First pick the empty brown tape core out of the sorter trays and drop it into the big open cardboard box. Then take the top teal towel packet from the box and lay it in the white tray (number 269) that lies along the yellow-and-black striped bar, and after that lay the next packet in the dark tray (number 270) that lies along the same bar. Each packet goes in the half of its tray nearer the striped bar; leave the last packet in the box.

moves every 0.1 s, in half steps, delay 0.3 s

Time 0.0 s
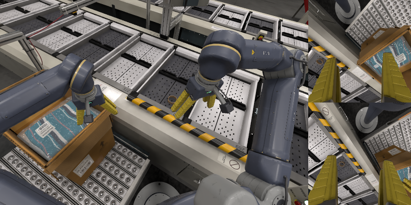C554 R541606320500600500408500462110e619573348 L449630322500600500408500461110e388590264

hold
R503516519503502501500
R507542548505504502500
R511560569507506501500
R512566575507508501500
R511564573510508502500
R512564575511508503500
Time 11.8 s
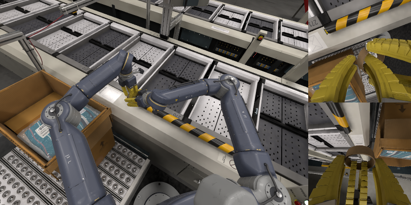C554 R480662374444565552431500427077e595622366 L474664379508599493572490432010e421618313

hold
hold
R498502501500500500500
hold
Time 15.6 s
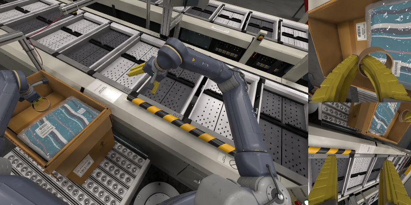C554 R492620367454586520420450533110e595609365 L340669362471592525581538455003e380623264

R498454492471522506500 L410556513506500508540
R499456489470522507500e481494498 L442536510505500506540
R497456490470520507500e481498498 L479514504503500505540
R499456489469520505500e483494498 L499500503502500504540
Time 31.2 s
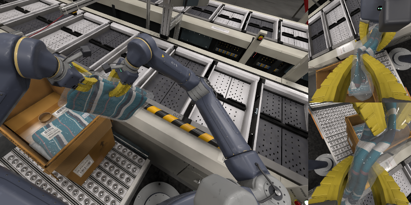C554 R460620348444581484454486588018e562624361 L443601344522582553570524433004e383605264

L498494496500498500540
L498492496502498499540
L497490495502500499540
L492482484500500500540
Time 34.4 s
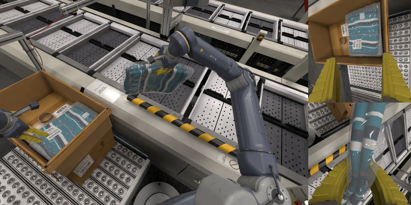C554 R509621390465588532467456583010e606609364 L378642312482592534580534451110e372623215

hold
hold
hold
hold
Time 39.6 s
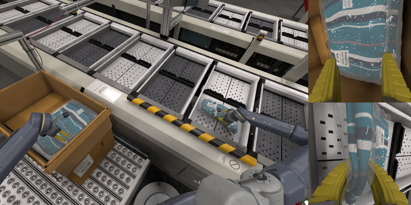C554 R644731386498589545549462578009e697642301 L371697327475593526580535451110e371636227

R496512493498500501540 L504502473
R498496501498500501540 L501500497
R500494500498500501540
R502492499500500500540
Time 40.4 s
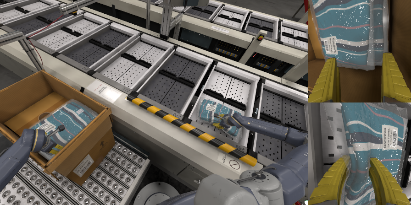C554 R642738382497590544550464579055e696645301 L372698313476594525580534451110e372635214

R500458500498500501509
R499436498
R495418496500500500512
R496408493
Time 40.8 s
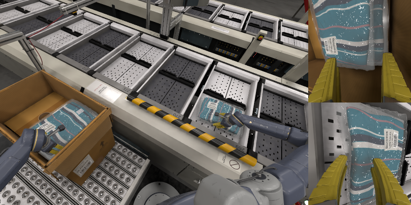C554 R642734382497590543550464579072e697643301 L372698313476594525580534451110e372635214

R496408493500500500513
R496408493
R496414493
R496446497
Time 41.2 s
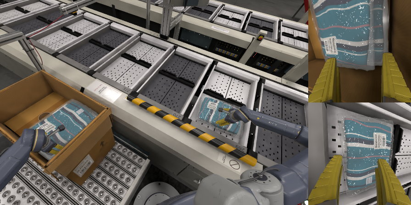C554 R641714381497590543550464579097e700634296 L372698313476594525580534451110e372635214

R498480501
hold
hold
hold
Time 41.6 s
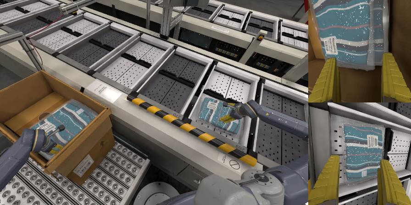C554 R641703380497590543550464579100e701631293 L372698313476594525580534451110e372635214

hold
R500502500
hold
R501502502
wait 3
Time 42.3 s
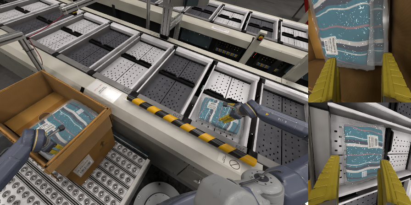C554 R641703380497590543550464579100e701631294 L372698313476594525580534451110e372635214

L489544501
L481586503
L482600500
L492584497
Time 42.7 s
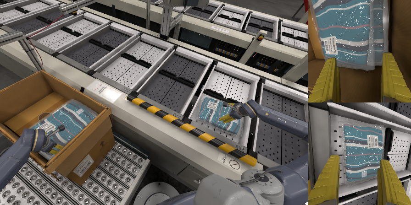C554 R641703380497590543550464579100e701631294 L371700313476594525580534451110e372636214

L495574496
L492570497500500500460e501512511
L491550500500500500460
L492528502500500500460
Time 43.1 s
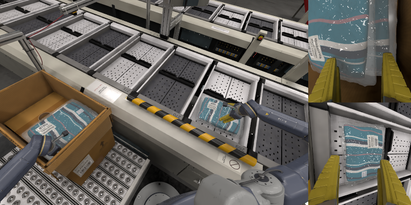C554 R641703380497590543550464579100e701631294 L369717313476594525580534451110e372639216

L491518500
L492516502500500500460
L492516502500500500460
L489516501500500500490
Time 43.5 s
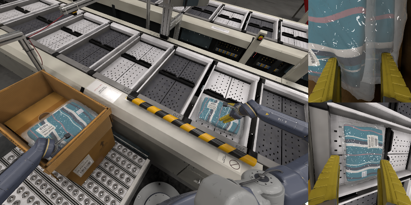C554 R641703380497590543550464579100e701631294 L367724314476594526580534451095e372641218

L489514501497500499490
L491514500497500499490
L492514502498500501490
L493514499500500500490
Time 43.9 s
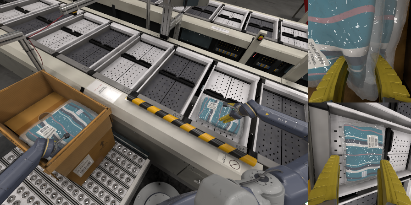C554 R641703380497590543550464579100e701631294 L366725314476593526580535451063e372641218

L493512499499500498490
L493510499499500498490
L496508500498500501490
L497508499498500501490
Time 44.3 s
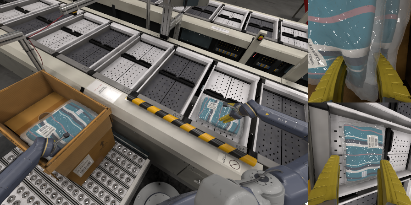C554 R641703380497590543550464579100e701631294 L365725315476593526580534451069e372642218

L497504499500500500490
L497500499499498498490
L497498499497498499490
R494498501500498500504 L497496499498500501490
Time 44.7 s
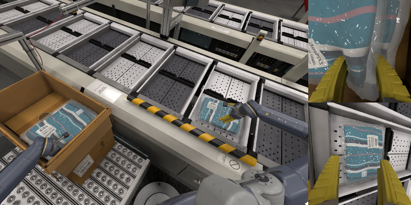C554 R641703380497590543550464579100e701631294 L365724315476593526580535451063e372641218

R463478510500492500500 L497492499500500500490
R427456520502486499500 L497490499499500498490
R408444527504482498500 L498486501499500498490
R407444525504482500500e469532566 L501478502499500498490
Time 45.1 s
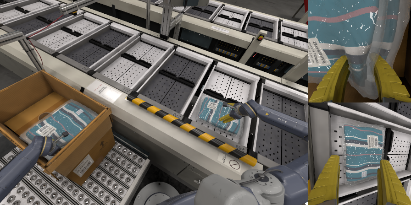C554 R638702381496590543548464580100e700632295 L365721315475593526580535451050e372641218

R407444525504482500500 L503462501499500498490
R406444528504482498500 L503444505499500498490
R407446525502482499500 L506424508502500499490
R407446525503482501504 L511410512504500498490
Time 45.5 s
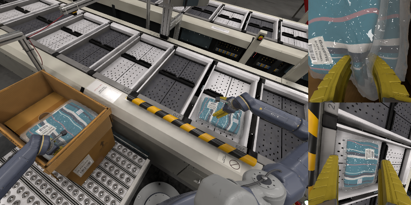C554 R619690386491589545538461584104e694639308 L365716316476594526580534451036e372639217

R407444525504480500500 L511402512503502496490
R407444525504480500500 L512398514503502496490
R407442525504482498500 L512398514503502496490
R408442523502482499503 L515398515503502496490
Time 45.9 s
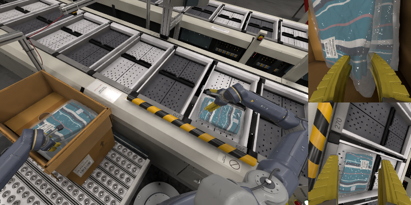C554 R600678391485588545526459588104e683643324 L367698318477593528580534451055e371635216

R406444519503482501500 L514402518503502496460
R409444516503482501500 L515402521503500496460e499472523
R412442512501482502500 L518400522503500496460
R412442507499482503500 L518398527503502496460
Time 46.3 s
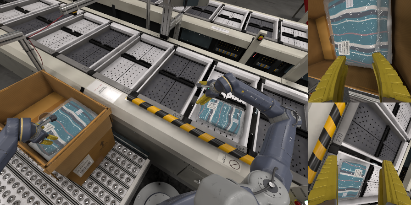C554 R580666396480587544514458590108e669641339 L369677321479593530580534451073e371631218

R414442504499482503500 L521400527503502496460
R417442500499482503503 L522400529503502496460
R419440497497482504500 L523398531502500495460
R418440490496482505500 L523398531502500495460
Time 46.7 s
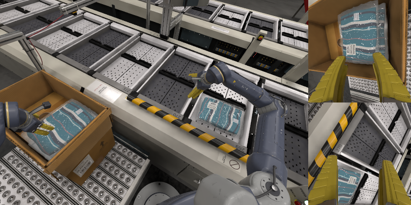C554 R562654397473587541503458591108e654636350 L373656326482593533581533451059e371625225

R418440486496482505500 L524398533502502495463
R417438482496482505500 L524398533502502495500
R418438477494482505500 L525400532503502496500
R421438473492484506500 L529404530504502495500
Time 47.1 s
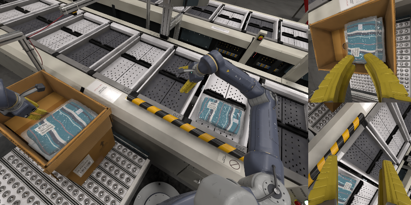C554 R545642396466588535492460591110e640628357 L378635332486593534581530450012e373617235

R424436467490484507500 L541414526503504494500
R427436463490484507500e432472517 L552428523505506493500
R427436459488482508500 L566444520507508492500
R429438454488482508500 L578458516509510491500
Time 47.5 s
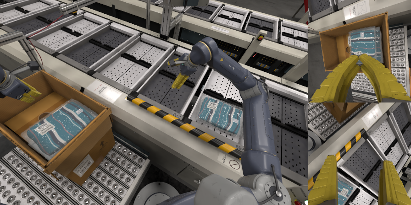C554 R529629390459588525482465592110e626620362 L384615338491593536582528449000e377606245

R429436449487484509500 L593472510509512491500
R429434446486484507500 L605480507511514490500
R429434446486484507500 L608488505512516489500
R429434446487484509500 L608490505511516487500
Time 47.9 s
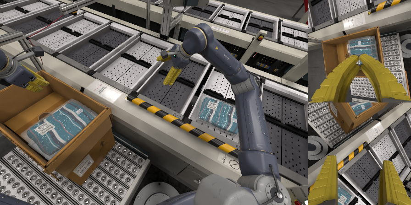C554 R514616381452587512472472592110e612613364 L401605342499591542580526445000e379602251

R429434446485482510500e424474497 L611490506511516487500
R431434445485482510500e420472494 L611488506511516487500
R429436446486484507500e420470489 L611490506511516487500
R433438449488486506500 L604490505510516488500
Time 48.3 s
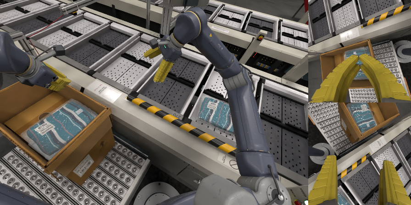C554 R501603371448585499464479591110e601607364 L420603343508587548576525440000e380604255

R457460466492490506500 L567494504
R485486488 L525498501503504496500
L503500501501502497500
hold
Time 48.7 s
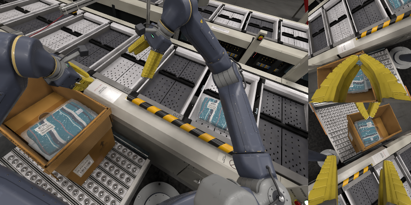C554 R487590359445582484454486588110e583599361 L443601344520583552571525434000e383606266

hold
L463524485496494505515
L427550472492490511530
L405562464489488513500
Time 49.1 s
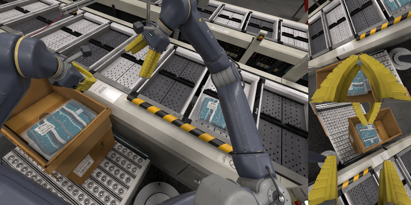C554 R486590359444581484454486588110e583600361 L443601344521582553570524433000e383607266

L409562464489488513540
L410562465488486515540
L409562464488486515540
L409562464487486514531
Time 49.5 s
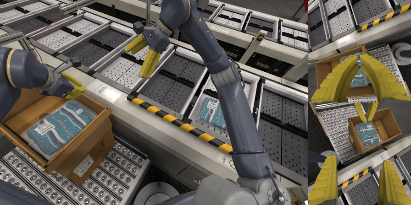C554 R487590359444581484454486588110e583600361 L427612338511587548574525437015e378611253

L409560464489488513533
L407560465489488514500
L410560465489486514520
L410562465488486515500
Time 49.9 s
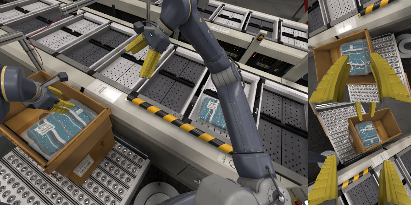C554 R487590359444581484454486588110e583600361 L408625330498591541577528442069e374615240

L410562465488486515520
L415564467489488514500
L425566469490488512513
L439572473492490511500
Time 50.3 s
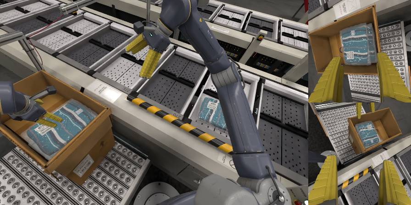C554 R487590359444581484454486588110e583600361 L389638323486593533579531447098e372619229

L452580477495494507500
L469590484497496504500
L480598488499498503500
L491602491
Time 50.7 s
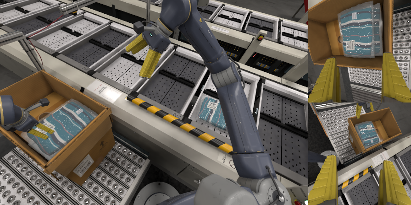C554 R487590359444581484454486588110e583600361 L376653317477594526580534450110e371624221

L495600491
L498602492500500500500
L496602493
L496604493
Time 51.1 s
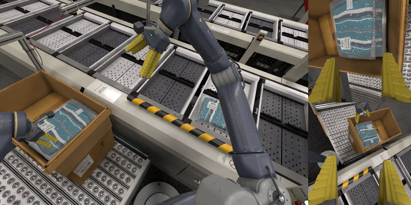C554 R487590359444581484454486588110e583600361 L373674315476594525580534451110e371630216

L496596493
L498560496
L499522498
hold
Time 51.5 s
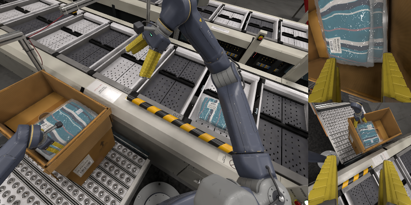C554 R487590359444581484454486588110e583600361 L372693314476594525580534451110e371633214

hold
L489522506
L478544509
L472556510
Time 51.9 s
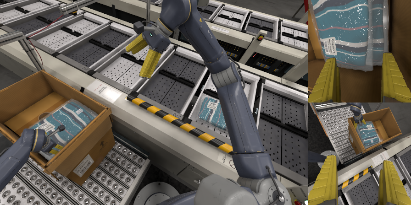C554 R487590359444581484454486588110e583600361 L372698313476594525580534451110e372635214

L475554508
L484562504
L492570497
L494574497
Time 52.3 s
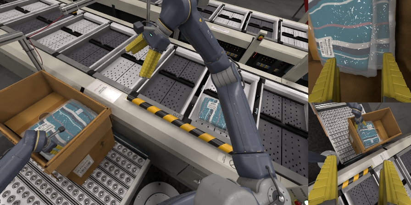C554 R487590359444581484454486588110e583600361 L367708315476594525580534451110e372638216

L492568497500500500460
L491550500500500500460
L492530502500500500460
L492518502
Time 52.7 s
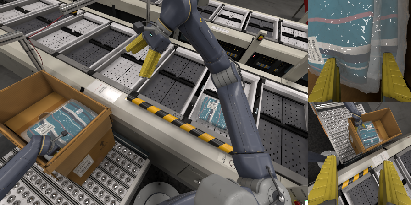C554 R487590359444581484454485588110e583600361 L365722315476594525580534451110e372642218

L492514502500500500490
L492514502500500500490
L491514500500500500490
L490514503498500501490e500498509
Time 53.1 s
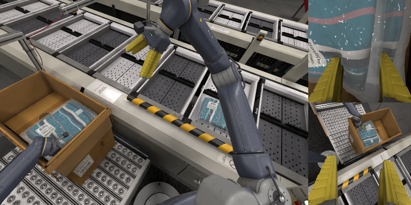C554 R487590359444581484454485588110e583600361 L364724316476594526580534451081e372643219

L490514503498500501490
L492512502500500500490
L493514499500500500490
L493514499498500501490
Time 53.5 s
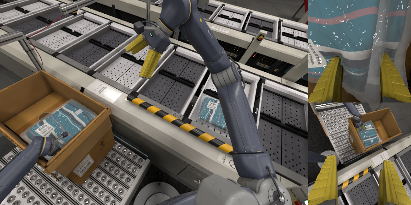C554 R487590359444581484454485588110e583600361 L363725317476593526580534451085e372642220

L496514500497500499490
L495512498497498499490
L496512497500498500490
L497514499500500500490
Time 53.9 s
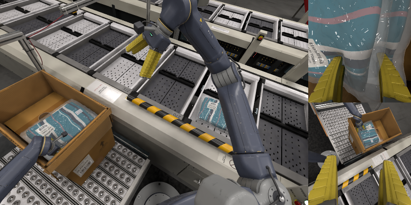C554 R487590359444581484454486588110e583600361 L362725317476594526580534451083e372642220

L496514497498500501490
L495514498498500501490
L497514499500500500490
L497514499500500500490
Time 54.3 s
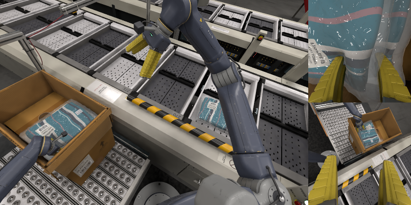C554 R487590359444581484454485588110e583600361 L362725317476594526580534451079e372642220

L496514497498500501490
L496514497498500501490
L496514497498500501490
L496514497497500499490
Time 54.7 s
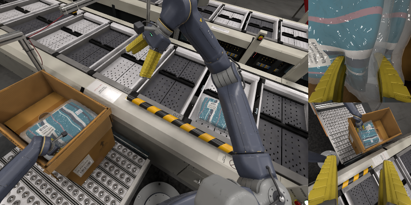C554 R487590359444581484454485588110e583600361 L362725317476593526580534451068e372642220

L495512498497500499490
L496512500500500500490
L496514497500500500490
L496514497498500501490
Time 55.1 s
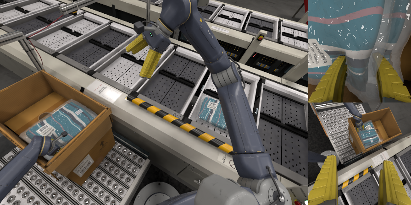C554 R487590359444581484454486588110e583600361 L362725317476594526580534451061e372642220

L496514497498500501490
L497514499498500501490
L496514497499500498490
L496514497499500498490
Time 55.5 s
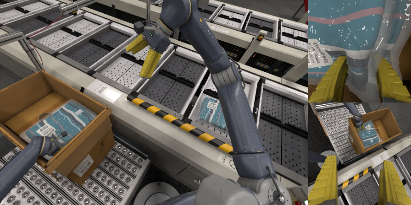C554 R487590359444581484454486588110e583600361 L362725317476593526580535451055e372642220

L496512497498498501490
L496512497498498501490
L496514500497500499490
L495514498497500499490
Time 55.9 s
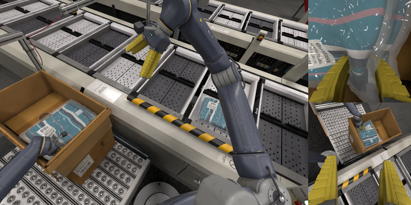C554 R487590359444581484454485588110e583600361 L362725317476593526580535451043e372642220

L496512497498500501490
L498512496500500500490
L498514496499500498490
L496514497497500499490
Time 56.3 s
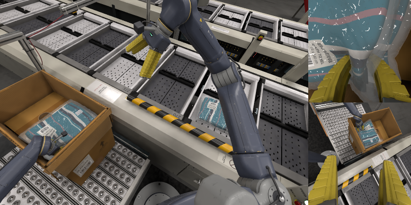C554 R487590359444581484454486588110e583600361 L362725317476593526580534451035e372642220

L497512499497500499490
L499512498497500499490
L498512496497500499490
L498512496497500499490
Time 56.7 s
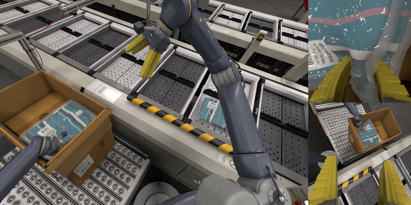C554 R487590359444581484454486588110e583600361 L362725317475593526580535451023e372642220

L499512498499500498490
L499512498499500498490
L498512496497500499492
L498512496497500499492
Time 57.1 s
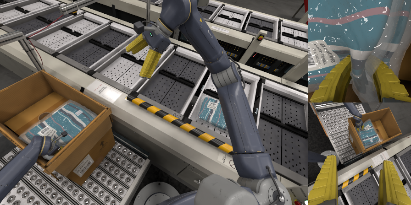C554 R487590359444581484454486588110e583600361 L362725317475593526580535451016e372642220

L499512498499500498492
L499512498499500498494
L498510496497500499494
L496508497497500499494
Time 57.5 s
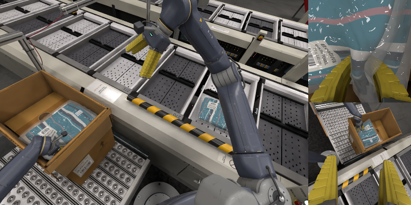C554 R487590359444581484454486588110e583600361 L362725317475593526580535451011e372642220

L497506499
L499504498
L501502497
L499498498
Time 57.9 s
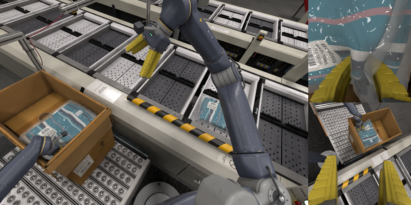C554 R487590359444581484454486588110e583600361 L361725317475593526580535452009e372642220

L499496498
L499494498
L499492498
L500488500
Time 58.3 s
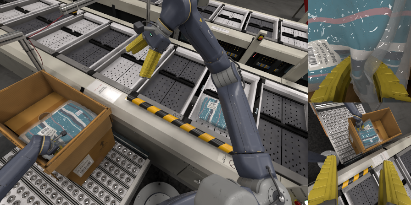C554 R487590359444581484454486588110e583600361 L362723317475593526580535452009e372642220

L502482499
L502476499
L503462501
L504448503
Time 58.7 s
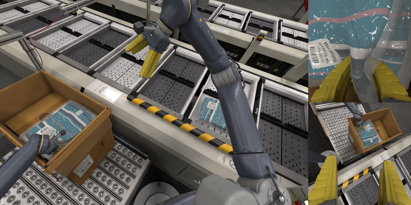C554 R487590359444581484454486588110e583600361 L362720317475593526580535451008e372641219

L509428504501502497500
L514412509
L518402509504502498500
L519398510504502498500
